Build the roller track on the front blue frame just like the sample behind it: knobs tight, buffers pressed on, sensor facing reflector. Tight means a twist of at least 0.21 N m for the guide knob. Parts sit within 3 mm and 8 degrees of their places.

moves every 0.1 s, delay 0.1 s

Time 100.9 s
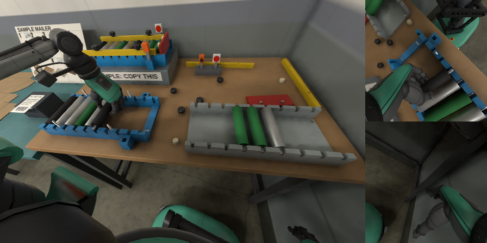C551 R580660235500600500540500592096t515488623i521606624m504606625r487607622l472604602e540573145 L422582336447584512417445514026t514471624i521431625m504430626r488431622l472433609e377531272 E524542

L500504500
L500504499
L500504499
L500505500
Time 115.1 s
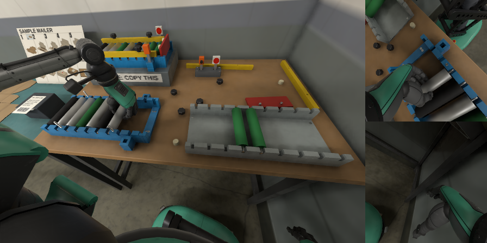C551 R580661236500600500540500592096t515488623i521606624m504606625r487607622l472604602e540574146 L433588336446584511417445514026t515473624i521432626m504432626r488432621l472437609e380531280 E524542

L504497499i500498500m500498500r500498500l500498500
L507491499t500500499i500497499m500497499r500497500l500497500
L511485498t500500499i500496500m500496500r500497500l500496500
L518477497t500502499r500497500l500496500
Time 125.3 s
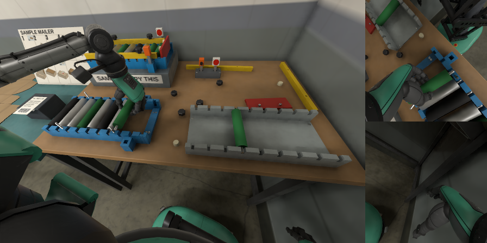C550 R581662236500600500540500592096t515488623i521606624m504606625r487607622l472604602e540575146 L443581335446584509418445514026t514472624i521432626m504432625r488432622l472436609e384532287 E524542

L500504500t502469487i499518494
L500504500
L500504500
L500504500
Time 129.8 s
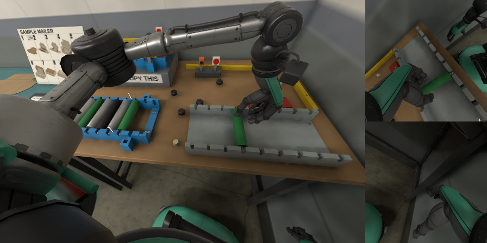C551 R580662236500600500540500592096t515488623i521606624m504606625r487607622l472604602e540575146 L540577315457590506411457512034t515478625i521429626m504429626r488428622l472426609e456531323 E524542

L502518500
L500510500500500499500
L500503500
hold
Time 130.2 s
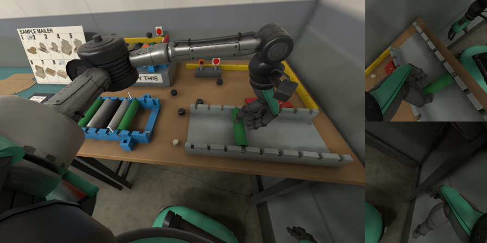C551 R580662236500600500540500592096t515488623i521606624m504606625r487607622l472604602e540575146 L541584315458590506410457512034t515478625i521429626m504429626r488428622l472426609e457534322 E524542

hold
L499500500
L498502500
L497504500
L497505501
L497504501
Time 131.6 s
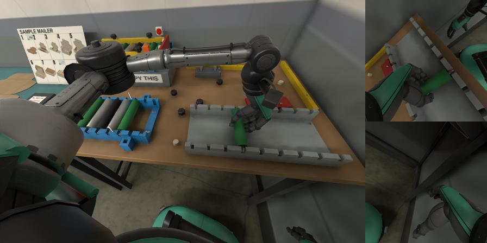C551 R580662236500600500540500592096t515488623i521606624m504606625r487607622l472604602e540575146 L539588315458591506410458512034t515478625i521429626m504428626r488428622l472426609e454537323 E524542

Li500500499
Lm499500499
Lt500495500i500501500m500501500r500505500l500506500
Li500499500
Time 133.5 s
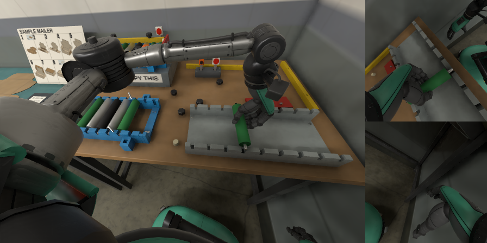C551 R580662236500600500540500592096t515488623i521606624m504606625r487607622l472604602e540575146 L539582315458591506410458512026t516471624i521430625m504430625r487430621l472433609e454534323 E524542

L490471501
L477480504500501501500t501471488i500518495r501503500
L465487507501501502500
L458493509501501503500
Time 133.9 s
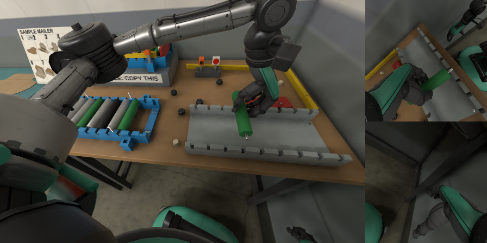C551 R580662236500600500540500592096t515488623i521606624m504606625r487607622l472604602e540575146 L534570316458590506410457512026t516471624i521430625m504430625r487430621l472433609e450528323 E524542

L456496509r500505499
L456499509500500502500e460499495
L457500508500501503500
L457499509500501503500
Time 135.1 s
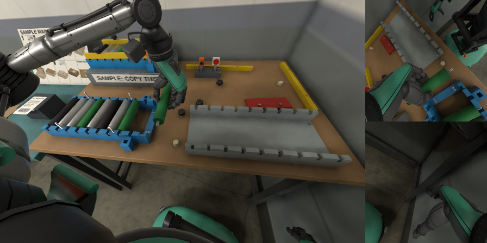C551 R581662236500600500540500592096t515488623i521606624m504606625r487607622l472604602e540575146 L477569328450586510415449514026t516471624i521430625m504430625r487431622l472433609e402530308 E524542

L458499508500501503500
L461505508500501502500
L466510507501501502500
L479515504
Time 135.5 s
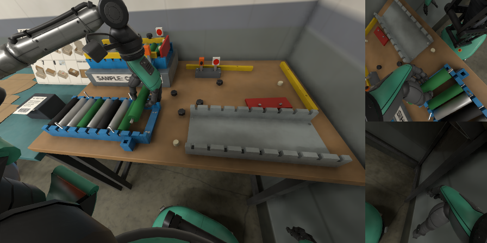C551 R581662236500600500540500592096t515488623i521606624m504606625r487607622l472604602e540575146 L459569332448585511417447514026t516471624i521430625m504430625r487431622l472433609e391531297 E524542

L491519501500500501500
L498519500
L500516500
L501509500
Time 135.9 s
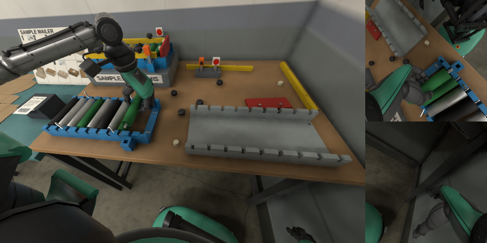C551 R581662236500600500540500592096t515488623i521606624m504606625r487607622l472604602e540575146 L452577333447584512417445514026t516471624i521430625m504430625r487431622l472433609e388532293 E524542

hold
hold
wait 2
L500500499
L500502500499500500500
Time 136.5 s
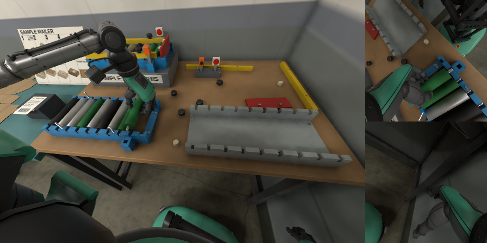C551 R581662236500600500540500592096t515488623i521606624m504606625r487607622l472604602e540575146 L453580333447584512417445514026t516471624i521430625m504430625r487431622l472433609e388532293 E524542

L500502500
L500502500
L500503500t499471488m501510496
L500504500
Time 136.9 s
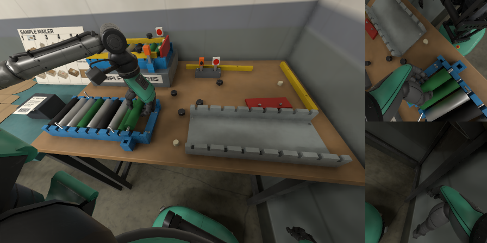C551 R581662236500600500540500592096t515488623i521606624m504606625r487607622l472604602e540575146 L453581333447584511417446515026t516471624i521430625m504430625r487431622l472433609e388532293 E524542

L500504499
L500504500
L501504500
L501505500
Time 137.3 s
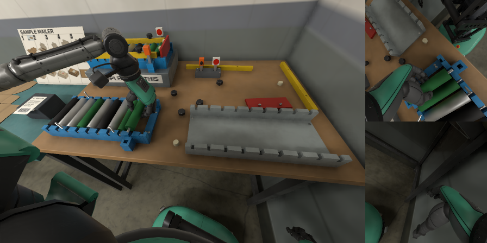C551 R581662236500600500540500592096t515488623i521606624m504606625r487607622l472604602e540575146 L453583333447584511417445515026t515471624i521430625m505430625r487430622l472433609e388533293 E524542

L500505500
L500504500
L500504500
L499504499
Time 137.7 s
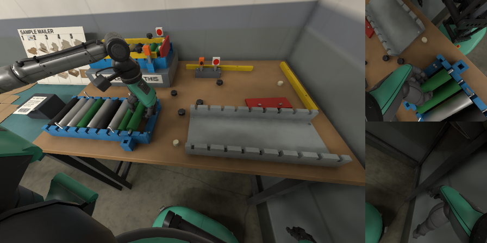C551 R581662236500600500540500592096t515488623i521606624m504606625r487607622l472604602e540575146 L453585333447584511417445515026t515471624i522430625m505430625r487430622l472433609e388533293 E524542

L499504499
L500504499
L500505499
hold
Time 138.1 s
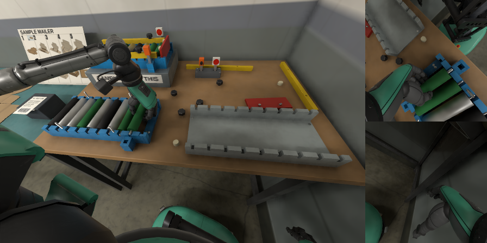C551 R581662236500600500540500592096t515488623i521606624m504606625r487607622l472604602e540575146 L452588333447584511417446515026t515471624i522430625m505430625r487430622l472433609e387533292 E524542

L500501500t501472489
hold
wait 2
L501500500t500485496i499509498m500505499r500502499
L502500500t499500500i500501500m500501500r500500501
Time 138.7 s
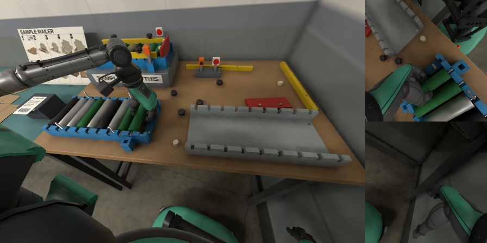C551 R581662236500600500540500592096t515488623i521606624m504606625r487607622l472604602e540575146 L452588333447584511417445515026t515471624i522430625m505430625r487430622l472433609e387534292 E524542

L503498500t500501500i500499500m500499500r500499500l500499500
L504496499t500501500i500498500m500498500r500498500l500498500
L506491498t500501500i500498500m500497500r500497500l500497500
L510485497i500498500r500497500l500497500
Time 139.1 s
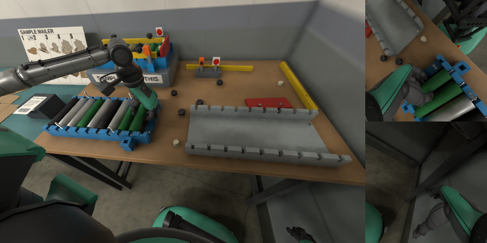C551 R581662236500600500540500592096t515488623i521606624m504606625r487607622l472604602e540575146 L454588333447584511417446515030t515474625i521429625m504429626r487430622l472433609e388534293 E524542

L515475497t500503500i500499500m500500499r500499500l500496500
L519468497t500504500i500501500m500502500l500496500
L520470500500498500500i500502500e514493517
L520476504500496499500l500498500
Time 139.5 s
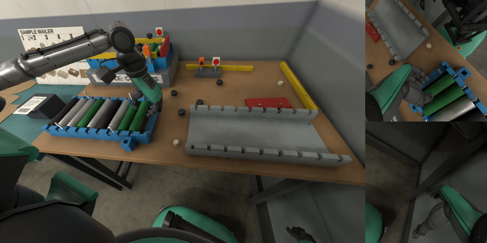C551 R581662236500600500540500592096t515488623i521606624m504606625r487607622l472604602e540575146 L460578332447584511417446515034t515476625i521427625m504428625r487427622l472428609e391533298 E524542

L523482510501493498500r500501500
L527487515503489496500
L529492520503486495500
L529494523503486495500
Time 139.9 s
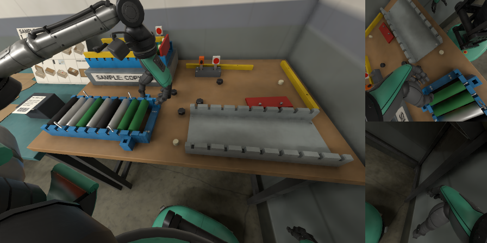C551 R580661236500600500540500592096t515488623i521606624m504606625r487607622l472604602e540574146 L470569335449585507415448504034t515478625i521429625m504429626r487428622l472426609e399530305 E524542

L529496523504487495500
L527497522504487495500
L525498521504486495500
L525498520504486495500
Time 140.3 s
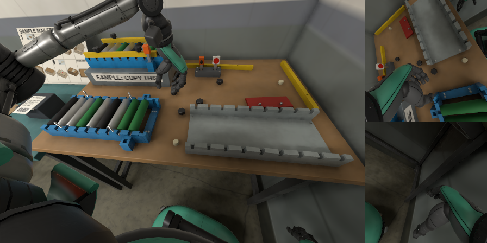C551 R580661236500600500540500592096t515488623i521606624m504606625r487607622l472604602e540574146 L482567345454589501412455484034t515478625i521429625m504429626r487428622l472426609e408530312 E524542

L525498520504487495500
L525498521504487495500
L524498520504487495500e517496508
L525498519504487494500
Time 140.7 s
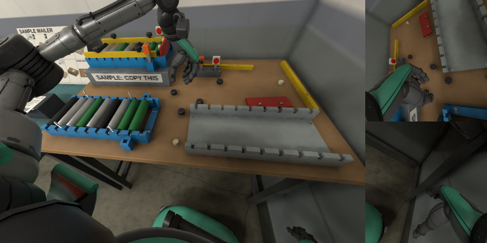C551 R580661236500600500540500592096t515488623i521606624m504606625r487607622l472604602e540574146 L494566354461592496415462464034t515478625i521429625m504429626r487428622l472426609e416530316 E524542

L525498520504486494500
L525498520503486495500
L525498521504487495500
L525499521504487495500
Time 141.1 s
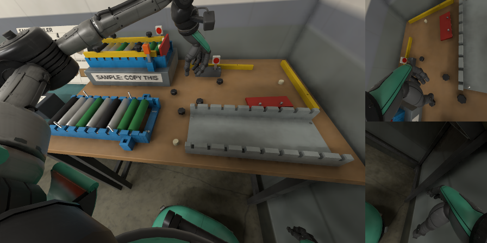C551 R580661236500600500540500592096t515488623i521606624m504606625r487607622l472604602e540574146 L505565362469595493422471445034t515478625i521429625m504429626r487428622l472426609e425528320 E524542

L524499520504487495500
L524498520504486495500
L525498521504486495500e525495503
L526498521504487495500
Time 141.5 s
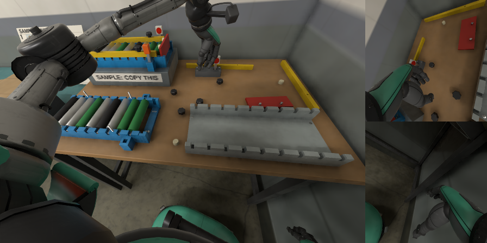C551 R580661236500600500540500592096t515488623i521606624m504606625r487607622l472604602e540574146 L516565371478597493433479429034t515478625i521429625m504429626r487428622l472426609e435528322 E524542

L526497520504487495500
L525500520504486495500
L525499520504486495500
L526498520504487495500
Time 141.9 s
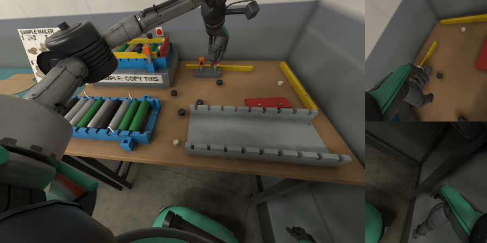C551 R581662236500600500540500592096t515488623i521606624m504606625r487607622l472604602e540575146 L528565381486599494448487416034t515478625i521429625m504429626r487428622l472426609e448528323 E524542

L526498520504487495500
L525498519504487495500
L523498518504488496500
L520498516504489497500
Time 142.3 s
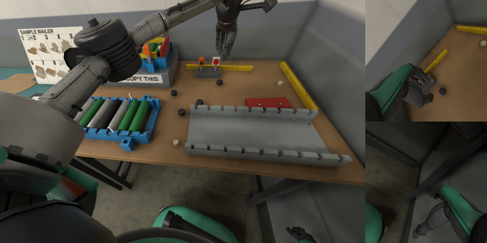C551 R580662236500600500540500592096t515488623i521606624m504606625r487607622l472604602e540575146 L540564389495600496465495406034t515478625i521429625m504429626r487428622l472426609e463527321 E524542

L515499512503492497500
L510499508502494498500
hold
L501499501
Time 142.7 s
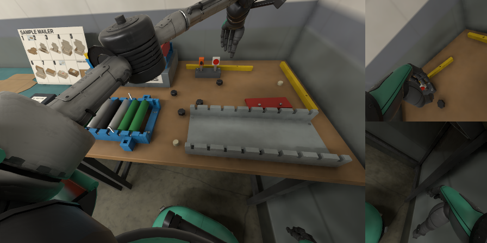C551 R580662236500600500540500592096t515488623i521606624m504606625r487607622l472604602e540575146 L547564395499600499478499403034t515478625i521429625m504429626r487428622l472426609e476526317 E524542

hold
hold
hold
B505502501
B514505502
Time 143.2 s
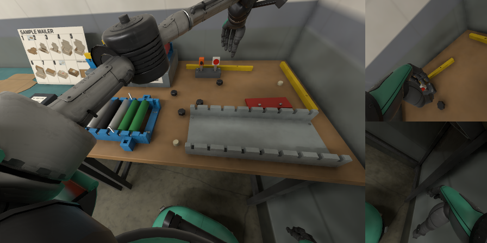C551 R580662236500600500540500592096t515488623i521606624m504606625r487607622l472604602e540575146 L547564395499600500478500402034t515478625i521429625m504429626r487428622l472426609e477526317 E524542

B523508504
B529511505
B533512505
B534512505
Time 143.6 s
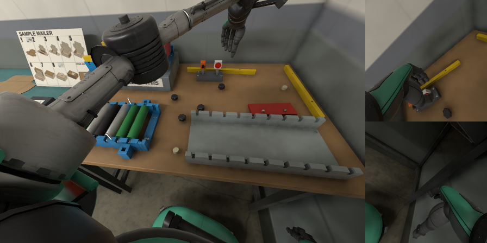C550 R580662236500600500540500592096t515488623i521606624m504606625r487607622l472604602e540575146 L547564395499600500478500402034t515478625i521429625m504429626r487428622l472426609e477526317 E524542

B532512506
B526510505
B518506503
B509503501
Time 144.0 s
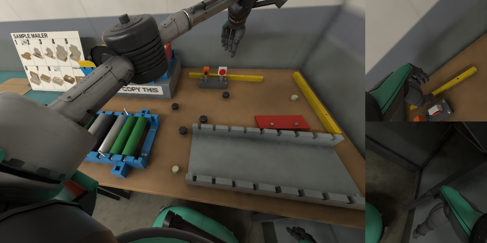C551 R580662236500600500540500592096t515488623i521606624m504606625r487607622l472604602e540575145 L547564395499600499478499402034t515478625i521429625m504429626r487428622l472426609e477526316 E524542

hold
L500497497
hold
hold
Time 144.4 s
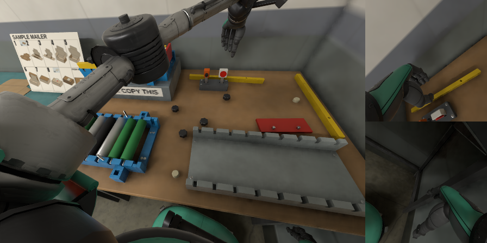C550 R581662237500600500540500592096t515488623i521606624m504606625r487607622l472604602e540575147 L547563395499600500478500402034t515478625i521429625m504429626r487428622l472426609e477526317 E524542

L501506501t500498500i500502500m500502500r500502500l500502500
L501510500t500496499r500504500l500505500
L502515500t501486497i499507499m500504499l500504500
L502519501t500498500i500501500m500501500
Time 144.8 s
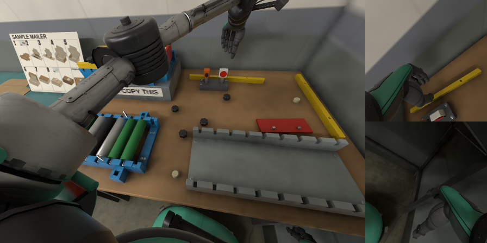C551 R580662236500600500540500592096t515488623i521606624m504606625r487607622l472604602e540575146 L547566395499600500478499402031t515476624i521430625m504430626r487430622l472428609e477527316 E524542

L502523501t501490498i500506499m500504499
L502525501500499499500t499504501i500499500m500501500
L501526501t500496499i500503499m500502499
L500526500500500500500t499506502i500498501m499499501
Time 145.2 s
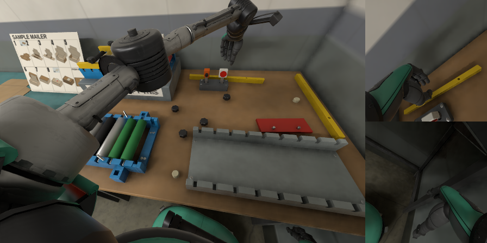C551 R580662236500600500540500592096t515488623i521606624m504606625r487607622l472604602e540575146 L548576396500600500479499402018t516467623i521435625m505434625r487432622l472430609e478532316 E524542

L500524500t500504501
L500521500
L500515500
L500511499
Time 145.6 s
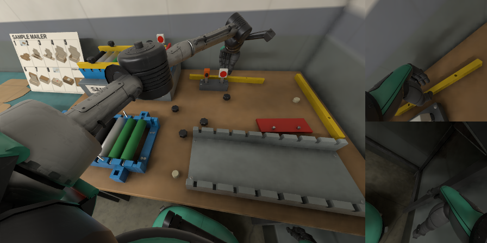C551 R580662236500600500540500592096t515488623i521606624m504606625r487607622l472604602e540575146 L549586396500600499479499402025t515472624i521433626m504433626r487432622l472430609e478537316 E524542

L500505500
hold
hold
hold
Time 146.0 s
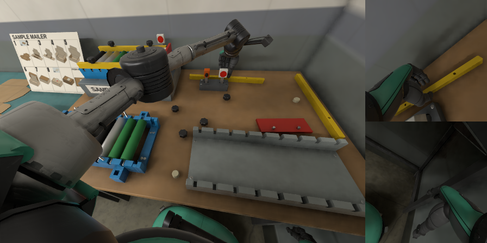C551 R580662236500600500540500592096t515488623i521606624m504606625r487607622l472604602e540575146 L549589396500600500479499402025t515473624i521433626m504433626r487432622l472430609e478538316 E524542

L500501500
L500503500
L500504500
L500505500
L501506499
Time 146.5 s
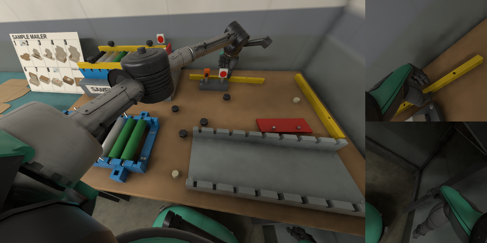C551 R580662236500600500540500592096t515488623i521606624m504606625r487607622l472604602e540575146 L549590396500600500479499402025t515473624i521433626m504433626r487432622l472430609e479539316 E524542

L501506500
L500505500
L500504500
L500505500
